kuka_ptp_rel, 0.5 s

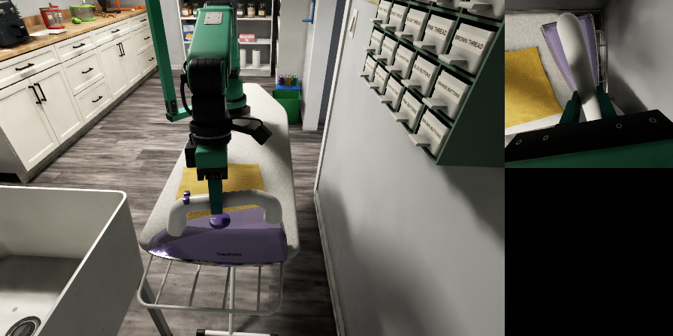R joints 39 52 49 68 87, 516 -421 1041, 15 -12 -98, 79 -58 19, 29. Camera 840 -619 1389, -61 53 -59, 66 75 0

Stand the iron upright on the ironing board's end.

PTP_REL {A1 0.39, A2 12.08, A3 -14.73, A4 2.40, A5 3.97}
GRIP(0.0)
